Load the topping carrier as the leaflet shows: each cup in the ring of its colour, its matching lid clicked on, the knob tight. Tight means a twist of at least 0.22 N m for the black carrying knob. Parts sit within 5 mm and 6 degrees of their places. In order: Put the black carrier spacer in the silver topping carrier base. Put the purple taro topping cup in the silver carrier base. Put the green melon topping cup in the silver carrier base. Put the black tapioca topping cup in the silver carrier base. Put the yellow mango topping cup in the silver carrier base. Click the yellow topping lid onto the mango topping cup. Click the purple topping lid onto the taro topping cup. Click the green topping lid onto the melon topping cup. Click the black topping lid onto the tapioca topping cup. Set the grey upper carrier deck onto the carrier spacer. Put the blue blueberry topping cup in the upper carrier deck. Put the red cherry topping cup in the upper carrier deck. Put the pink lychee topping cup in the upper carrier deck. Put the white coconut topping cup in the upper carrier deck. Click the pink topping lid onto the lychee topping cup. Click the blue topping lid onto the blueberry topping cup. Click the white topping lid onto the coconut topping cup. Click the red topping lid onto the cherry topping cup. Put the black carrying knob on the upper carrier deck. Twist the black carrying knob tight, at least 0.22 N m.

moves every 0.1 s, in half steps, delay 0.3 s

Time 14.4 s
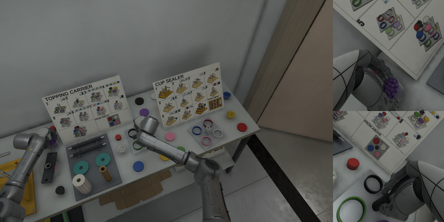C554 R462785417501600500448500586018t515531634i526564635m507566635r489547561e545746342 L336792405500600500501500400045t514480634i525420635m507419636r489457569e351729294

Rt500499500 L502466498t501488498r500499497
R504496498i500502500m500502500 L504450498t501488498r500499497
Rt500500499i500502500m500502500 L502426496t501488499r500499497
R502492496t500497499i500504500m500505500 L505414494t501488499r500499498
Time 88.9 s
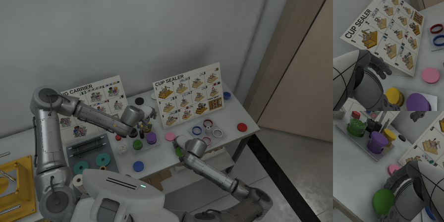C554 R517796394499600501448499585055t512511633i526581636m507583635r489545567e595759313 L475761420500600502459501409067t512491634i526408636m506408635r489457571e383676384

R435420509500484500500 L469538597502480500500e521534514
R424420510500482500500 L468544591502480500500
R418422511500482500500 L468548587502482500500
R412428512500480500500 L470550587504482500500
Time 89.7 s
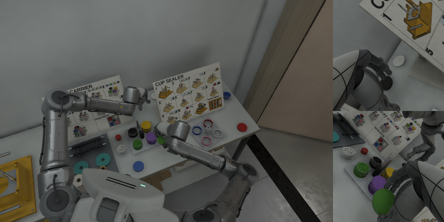C554 R490768399499600501432499574055t512511633i526581636m507583635r489545567e583749338 L463773460500600501485501401066t512490634i526408636m506408635r489457571e390684388

R406510512500484502500 L477546566504484500500
R419532507502484502500 L481532548504488500500
R439546503502486502500 L489520531504492500500
R460544502502488502500 L494510515
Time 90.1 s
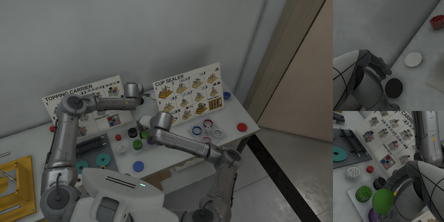C554 R470762402500600500423499564055t512511633i526581636m507583635r489545567e567743352 L456784478500600500497500400066t512490634i526408636m506408635r489457571e399695391

R478534502
R492520501502496502500 L500500498
hold
R502500498500500500500
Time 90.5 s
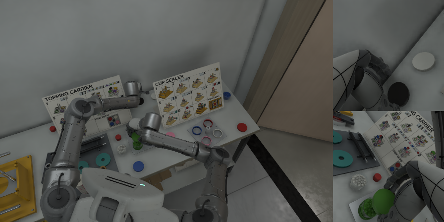C554 R457771403499600500417499556055t512511633i526581636m507583635r489545567e557746355 L454788484500600501502501400066t512490634i526408636m506408635r489457571e405703391

hold
hold
R500508496 L498514498e518514502
R499518494 L498530498
R499528494 L498536498
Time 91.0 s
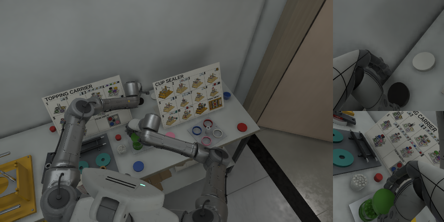C554 R457773403499600501417499555055t512511633i526581636m507583635r489545567e556747355 L454788484500600502502502400066t512490634i526408636m506408635r489457571e405703391

R498534496 L498532496
R498534498 L498524496
R500530498 L500518498
R500526498 L500510498
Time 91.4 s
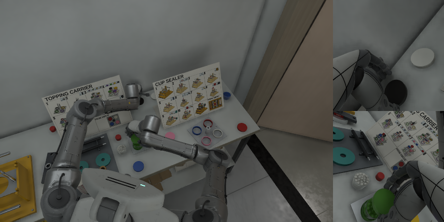C554 R457776403499600500417499555055t512511633i526581636m507583635r489545567e556749354 L454794485500600502502502400066t512490634i526408636m506408635r489457571e407706391

R500522498 Lt500498500m500502500
R500518498 Lt501495500i500504500m500505500
R500514498 Lt501495500
R500512498 Lm500505500
